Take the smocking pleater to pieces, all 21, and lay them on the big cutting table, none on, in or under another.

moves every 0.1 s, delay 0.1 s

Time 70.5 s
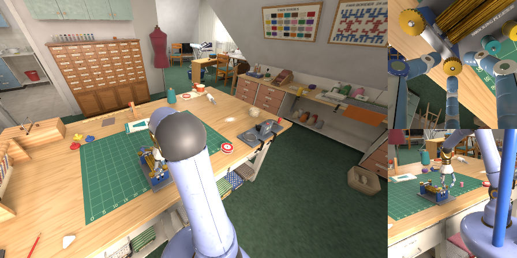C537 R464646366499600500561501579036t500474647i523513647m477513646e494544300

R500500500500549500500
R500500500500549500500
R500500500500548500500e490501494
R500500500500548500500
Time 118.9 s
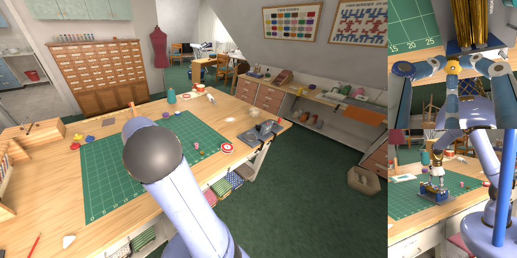C537 R450645355500600501600500507020t500483646i516510646m483509646e484545292

R501499500500450500500i486490492
R500499500500450500500
R500499500500450500500
R500499500500450500500
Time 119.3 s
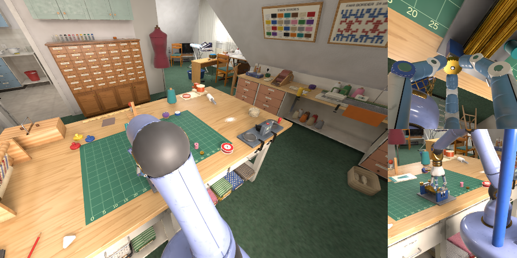C537 R449645356499600501568500573020t500483646i516510646m483509646e487544294

R500499500500450500500
R500499500499450500500
R500499500499450500500
R500499500500450500500
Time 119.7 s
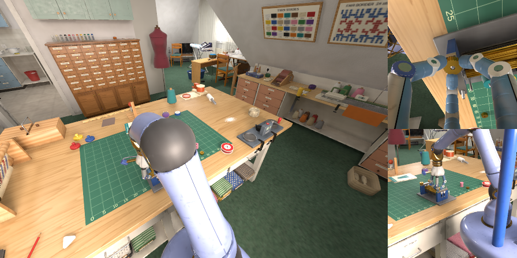C537 R448645355499600499501501600020t500483646i515510646m483509646e490544296

R500499500500450500500
R500499501500450500500
R500500501500450500500i486489492m516492492
R500500500500451500500
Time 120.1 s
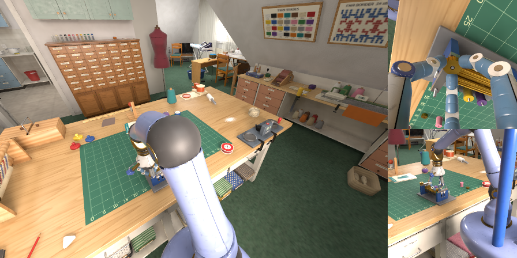C537 R448645355500600499432500574020t500483646i516509646m483509646e492543297

R500499500499451500500
R500499500499450500500
R499500500500450500500
R500499500500450500500
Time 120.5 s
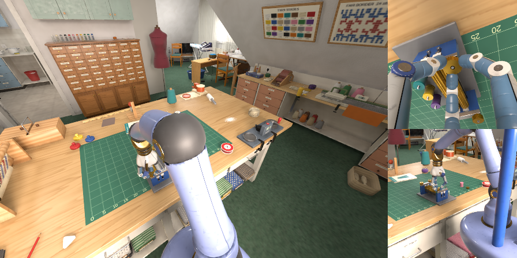C537 R448645354501600499400501509020t500482646i516509646m484509646e494543299

R500499500500450500500
R500500500500450500500
R500499499500451500500
R500499500500451500500
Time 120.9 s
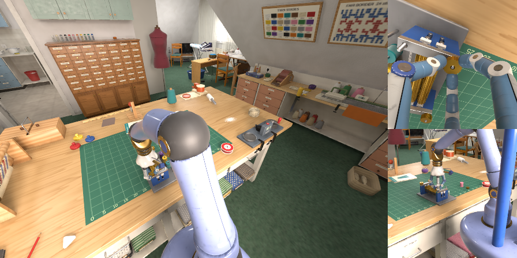C537 R448645353501600499420501440020t500482646i516509646m484509646e496543301

R500499500500450500500e502500501
R500499500500449500500
R500499499500450500500
R501499499500450500500
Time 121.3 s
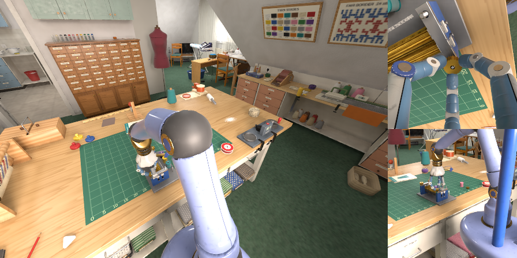C537 R449645353502600500482501402020t500482646i516509646m484509646e498543302

R500499500500450500500
R500499500500455500500
R500499500500462500500
R500499500500471500500
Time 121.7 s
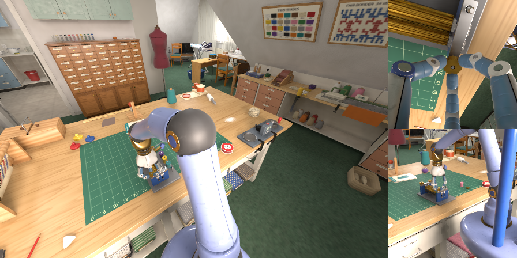C537 R450645354501600501547500412020t500482646i516509646m484509646e500544304

R500499500500479500500
R500499500500489500500t500510496i488491493m512494494
hold
hold
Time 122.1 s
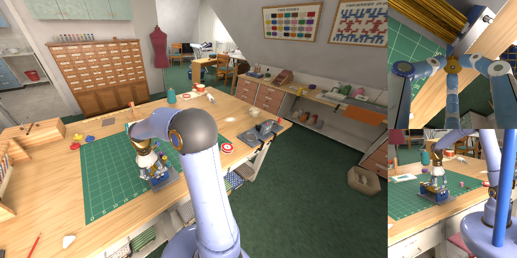C537 R450645354501600501563500423020t500482646i516509646m484509646e500544304

R500500500500500501500t500508497i491493495m509495496
R500501500t500503499i497498499m503498499
Rt500499500i500501500m499500500
R500501500500501500500t500499500i501501500m499501500
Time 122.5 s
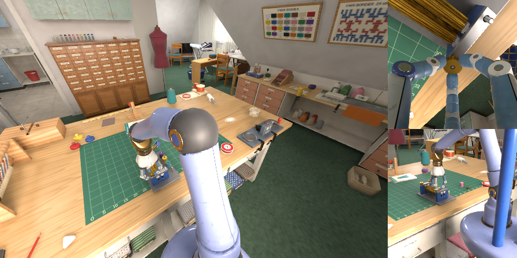C537 R450645354500600501563501423022t500482647i517510647m483510646e500544304

R500501500500507500500t500498500i501501500m498501500
R501500500500516500500t500498500i502501500m498501500
R501500500500526500500t500494500i505502500m496502500
R500500499500534500500i504502500m496502500
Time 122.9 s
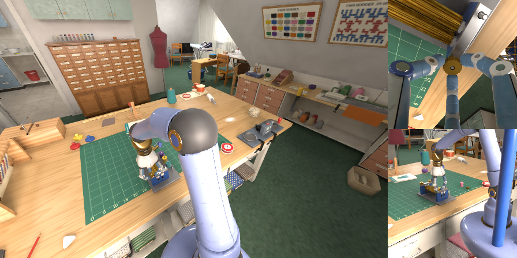C537 R450645354501600501544501410028t500478647i519511647m481511646e500544304

R500500500500541500500
R500499500500547500500i501501500
R500499500500549500500m499501500
R500500500499549500500
